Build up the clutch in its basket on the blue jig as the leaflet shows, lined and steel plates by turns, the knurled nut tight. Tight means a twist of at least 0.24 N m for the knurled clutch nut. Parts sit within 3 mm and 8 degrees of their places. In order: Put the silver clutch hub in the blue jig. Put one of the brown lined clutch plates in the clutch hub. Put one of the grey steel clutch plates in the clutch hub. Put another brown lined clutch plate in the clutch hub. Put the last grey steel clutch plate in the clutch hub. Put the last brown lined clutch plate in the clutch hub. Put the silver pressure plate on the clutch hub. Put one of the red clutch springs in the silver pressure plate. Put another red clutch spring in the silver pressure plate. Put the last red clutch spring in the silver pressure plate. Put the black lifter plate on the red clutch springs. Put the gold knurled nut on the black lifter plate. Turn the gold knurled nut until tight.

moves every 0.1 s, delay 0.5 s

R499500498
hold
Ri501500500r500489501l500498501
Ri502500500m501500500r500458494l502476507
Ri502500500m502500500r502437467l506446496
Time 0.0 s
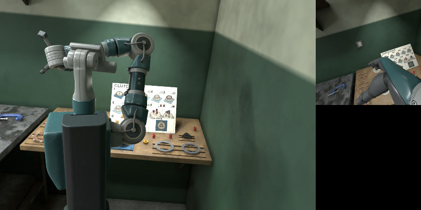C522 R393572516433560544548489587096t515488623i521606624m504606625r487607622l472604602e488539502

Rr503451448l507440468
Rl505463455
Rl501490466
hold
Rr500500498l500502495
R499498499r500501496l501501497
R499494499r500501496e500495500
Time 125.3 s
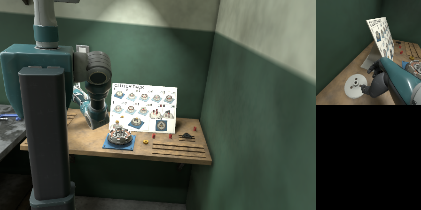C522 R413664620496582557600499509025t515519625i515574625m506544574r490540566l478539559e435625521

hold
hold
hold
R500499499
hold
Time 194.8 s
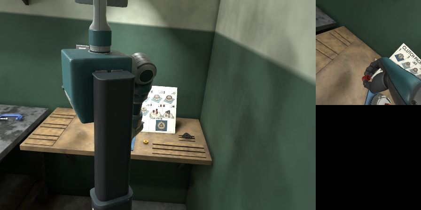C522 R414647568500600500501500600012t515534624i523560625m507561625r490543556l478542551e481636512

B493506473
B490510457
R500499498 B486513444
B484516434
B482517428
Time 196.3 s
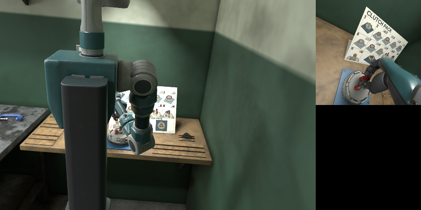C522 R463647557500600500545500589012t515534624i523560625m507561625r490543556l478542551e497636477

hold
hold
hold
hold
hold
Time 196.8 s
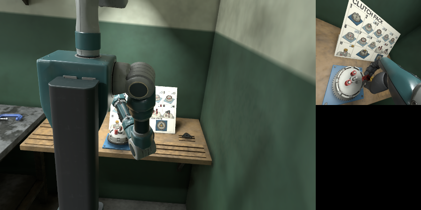C522 R467647555500600500550500587012t515534624i523560625m507561625r490543556l478542551e498636473

R499508499
R499515498
R499518497500501500500
R499516498
R499510499
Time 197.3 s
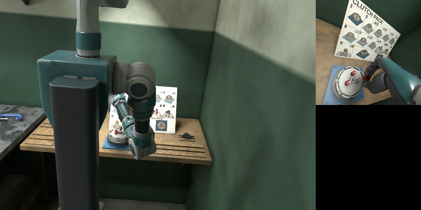C522 R467647555500600500550500587012t515534624i523560625m507561625r490543556l478542551e498636473

hold
hold
hold
R501505499e506499500
R502511498e512499500
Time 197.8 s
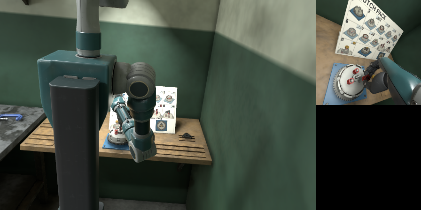C522 R467655555500600500550500586012t515534624i523560625m507561625r490543556l478542551e498637469

R502515499e516498502
R501515499e517497504
R499516499e516496504
R499517499e510498501
R499511499500500501500e504500499
Re501500499
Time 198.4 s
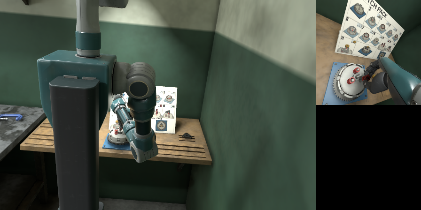C522 R468658554500600500550500586012t515534624i523560625m507561625r490543556l478542551e502637469

hold
hold
R499500499t500505499i499497500
Rt500502500i500499500m500499500
Rt500499500i500501500m500501500
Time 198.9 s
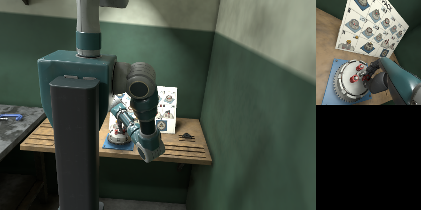C522 R468665555499600500550501586012t515534624i523560625m507561625r490543556l478542551e507636470

Rt500499500m500502500
Rt500498500i500502500m500502500
Rt500498500i500503500m500503500
Rt500497500i500503500m500503500
Rt500496500m500503500r500500503l500499501
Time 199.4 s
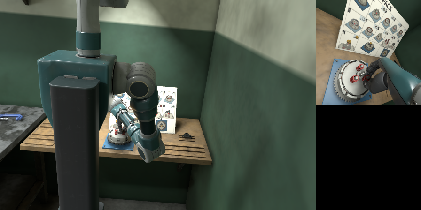C522 R468665555499600500550501586014t515533624i524561625m507562625r490543556l478542551e507636470

Ri500502500r500497506l501498505
Rr500499504l500498503
R499498499r500498505l500498505
R499491499i500501500r500499505l500499504
R499481499501500500500r500498503
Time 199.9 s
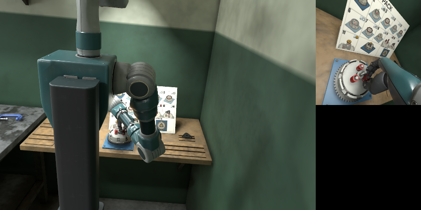C522 R468665555499600500550501586020t515530624i524565625m507565625r490543556l478542551e507636470

R499470499505500501500r500500502l501500502
R498464498510501502500
R498470496519501505500
R497481495526500507500l500500501e521504470
R496489494530500507500e524504463
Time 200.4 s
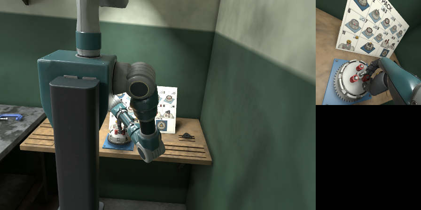C522 R468663555499600500550500586024t515527624i524566625m507567625r490540564l478539558e506636470

R496491495530500507500e520502464
R495493495524499507500e514501471
R496495497517499505500
R497498498509500503500
hold
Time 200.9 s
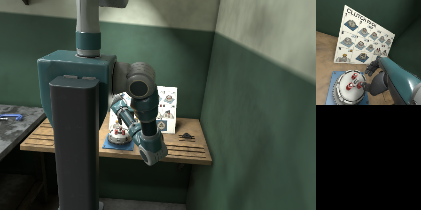C522 R467648555492595530552478583024t515527624i524567625m507567625r490540566l479539559e513637461

R499500499501500500500
hold
hold
Rt500499500
Rt500495501i500506502m499496498
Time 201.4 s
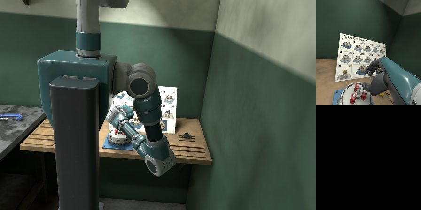C522 R466645554485580558554458572024t515527624i524567625m507567625r490540566l479539560e517637451

Rt500484502i498518503m498484486
Rt500471501i497530501m499479469
Rt501470499i494529497m501482460
Rt500477496i494519495m501493469
Rt500488497i495508497m501500483
Rm500501492
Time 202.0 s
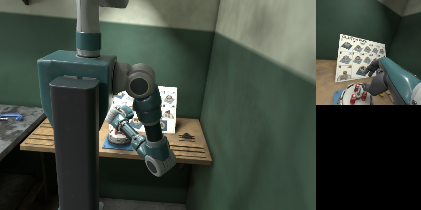C522 R466645554485580558554457572031t515521625i523575627m505560621r490540566l479539560e517637451

hold
R500499499t500503501i499498501
R510501502500499498500t500509502i500492501
R525503506500498495500t500511501i500488501
R542505510501496492500t500512500i500489496e540484501
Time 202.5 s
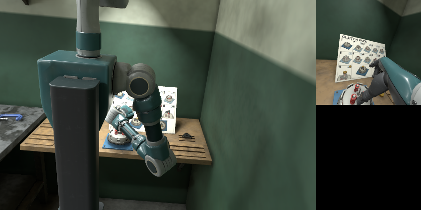C522 R466645554485580558554457572070t515488623i516603625m506544576r490540566l479539560e517637451

R555506514501495489500t500509497i500490491e551477501
R562507516501494488500t500509492i500489484e553471500
R563507516500494489500t501512483i501491486e550468499
R562507515498493490500t501510485i501497492e548464501
R563508516496493490500t500504492i501498498e546461504
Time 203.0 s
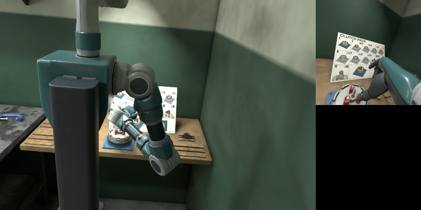C522 R475646557488580558549454574052t515500625i515590625m506544574r490540566l479539560e526634451

R563509517492492491500t499500500i500500499e543457509
R563509517489492493500t499504500i500495498m500500498r500500499l500500499e539453513
R563509518486492494500t500500499i500499500m501500500r500500501l501500500e534449518
R562511518483491495500t500503499i500497500m500500499r500500499l500500499e528449524
R556509516483492497500t501500499i500502501m500500501r500500501l500500501e520455526
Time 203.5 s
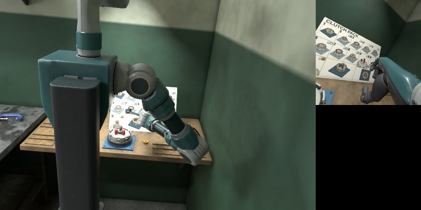C522 R509651565497583555530448580030t516516608i516578608m506544574r490540566l479539560e551617452

R549508513485493498500e512463525
R542507511486494498500
R538512513486495498500
R534518517487495498500
R529522519490495499500
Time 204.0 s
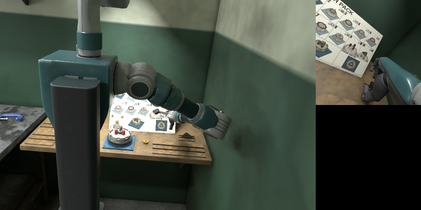C522 R541657574499595532512468594026t516518608i516575607m506544574r490540565l479539559e567593462

R517522518494496499500
R506521514
R499513507
hold
R499499498
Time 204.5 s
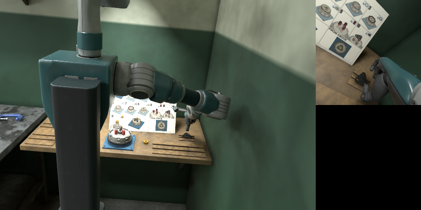C522 R563667582499600508501492600028t517517607i516577608m506544574r490540566l478539560e565585478

hold
hold
hold
hold
R497498498
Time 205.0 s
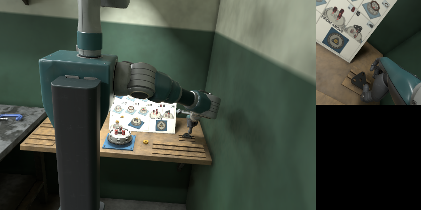C522 R564672585500600507500493600028t517517607i516577608m506544574r490540566l478539560e560589484

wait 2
R498500499
R497509499499500500500
R495519499
R495522499
R497519499
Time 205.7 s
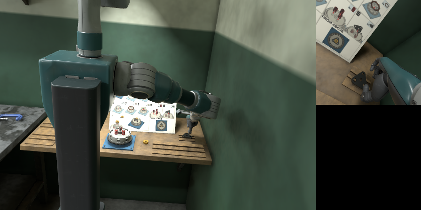C522 R564672585500600507500493600028t517517607i516577608m506544574r490540566l478539560e560589484

R498514499
R498511498
R498506498
hold
hold
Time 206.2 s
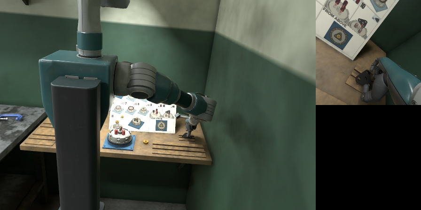C522 R563681586500600506500494600028t517517607i516577608m506544574r490540566l478539560e556594486

hold
hold
Ri499500500
hold
Rt500501500i500499500
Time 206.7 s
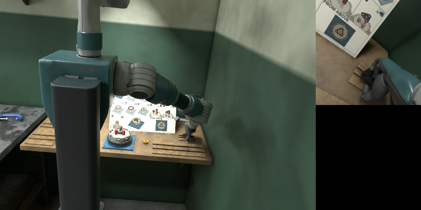C522 R563684586500600507500493600028t517517607i516577608m506544574r490540566l478539560e554597487

Rt501507499i501493500
Rt501512499i502488500
Rt500508500i500496500l500500499
Rt499502499i500498498m500500498r500500498l500500498
Rt500502498i501497497m500500497r500500497l501500497
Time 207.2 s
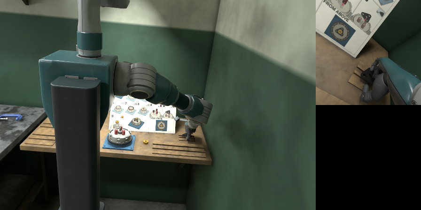C522 R563684586500600507500493600028t517517607i516577608m506544574r490540566l478539560e554597487

Rt500504498i501493498m500500497r500500497
Rt501506498i501493498m500500497r500500497l501501497
Rt501507498i501492498m500500497r500500497
Rm500500497r500500497l500500498
R498495498t500506499m500500497r500500497l500500498
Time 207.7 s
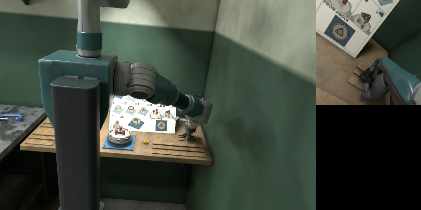C522 R563684586500600507500493600022t516521607i517574607m506544573r490540565l479539558e554597487

R499489498t499502500i500498500m500500497l500501498
R499480498t499498501i499502501r500501498
R498472499t500502500i500499501
R498471498t501503500i501497500r499502500
R498474498t501505499i501495499e511483497
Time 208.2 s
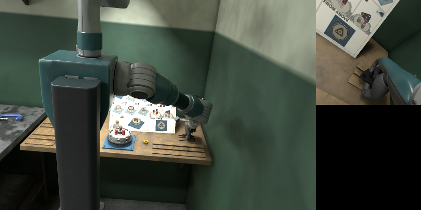C522 R563683586500600506500494600013t517527605i518567605m506544567r490540560l479540554e554596487

R498483498t500499501i499501501m500500503r500500503l500499503e506489499
R498491499t500499501i499501501m500500508r500498507l500498506
Rt501505499i501495499m500500506r500499505l500499504
Rt500501501i500498501m500500505r500499504l500500503
Rt500503499i500497499m500500501r500500501
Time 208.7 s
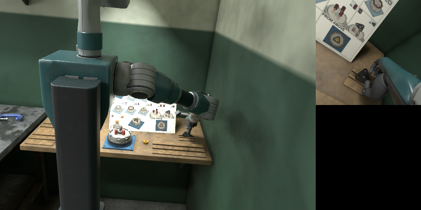C522 R563672585500600506500494600010t517529605i518565606m506544566r490542559l479541553e560589484

R499504498500499500500t500499500i500502500m500500501l501500501
R499511497500498500500t499493501i499507500
R499518496500497500500t498488502i498513501r500500501
R499520496501497500500t498489502i498512501m500500501
R499519496501497500500t498492501
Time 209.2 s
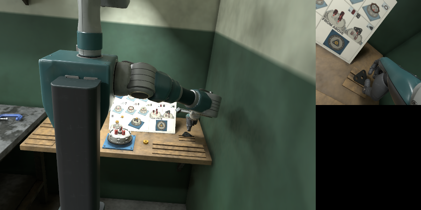C522 R563670585500600506500494600007t518531606i518563607m506543573r490540566l478539559e561588484

R499517496500497500500t499496499
R499511496t500498499
R498504497500499499500t501499499
hold
hold
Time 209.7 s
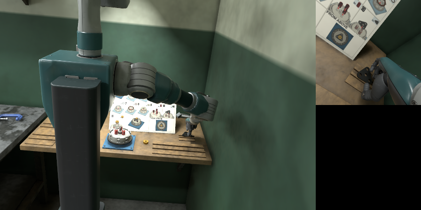C522 R563679584499600507496493600026t515519608i516576608m506543574r490540566l479539559e557593485

hold
hold
hold
R499497499
hold
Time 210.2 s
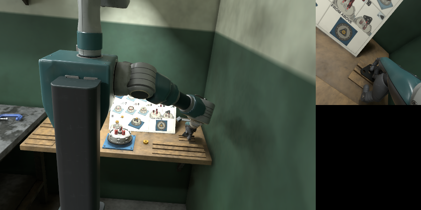C522 R564682584500600507494493600028t516517606i516577608m506543575r490540566l479539559e555596486

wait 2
R499502497
R499504496501500501500
R499504495
R498502496
R498502495
R498503495i500499501
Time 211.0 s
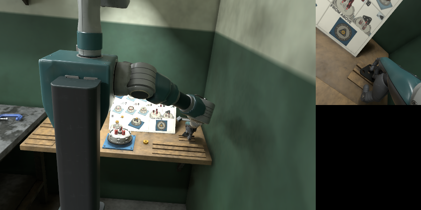C522 R564682584500600507494493600028t516517606i516577608m506543575r490540566l479539559e555596486

R498503493
R498503491
R498502490
R499501491
R499501491
